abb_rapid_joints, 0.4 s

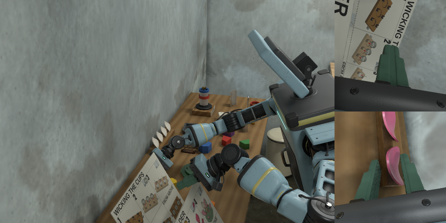R joints 68 29 -58 61 -93 26 -95, 702 -176 58, 66 55 -51, 67 -12 73, 30. L joints 92 75 -63 127 -128 64 -37, 531 333 341, 82 -7 -57, 57 -4 82, 0. Torso joints 472. Base. Camera 505 1443 1096, 5 -91 -40, -100 -5 -2
T_ROB_R: MoveAbsJ [67.7,29.2,-57.9,60.9,-93.1,26.4,-95.3], vmax, fine, tool0;
T_ROB_R: g_MoveTo 29.8;
T_ROB_L: MoveAbsJ [91.7,74.7,-62.7,127.2,-127.9,64.2,-37.2], vmax, fine, tool0;
T_ROB_L: g_MoveTo 0.0;
Set_torso [471.7];
Set_base [0.0,0.0,0.0];

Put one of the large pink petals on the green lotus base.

T_ROB_R: MoveAbsJ [67.7,29.1,-57.9,60.7,-93.1,26.3,-95.3], vmax, fine, tool0;
T_ROB_R: g_MoveTo 0.0;
T_ROB_L: MoveAbsJ [91.7,74.7,-62.7,127.2,-127.9,64.1,-37.3], vmax, fine, tool0;
